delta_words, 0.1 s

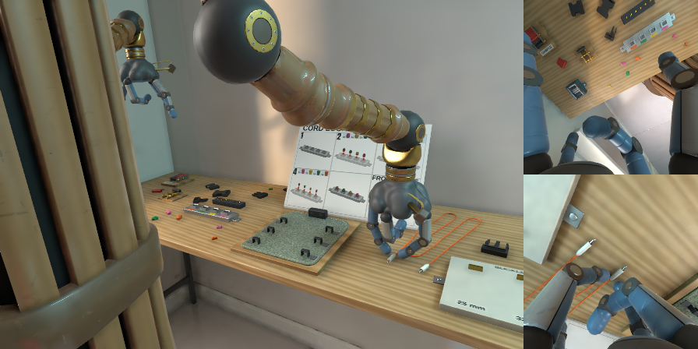R 280 399 684, 1 100 7, -70 -4 71, 16, tips 0 -16 176, -26 0 114, 0 20 179, -140 0 161. L -399 75 1119, 0 100 0, 93 0 -36, 195, tips 0 110 179, 144 0 159, 0 -110 179, 26 0 114. Base. Camera 419, -2 27 96, 100 8 0

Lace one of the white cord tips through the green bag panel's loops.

R down 1 tipaway 0t500500501i500500501m500500500r501500500 L right 0 tipaway 0t500500500i502500499r500500500 B500500500
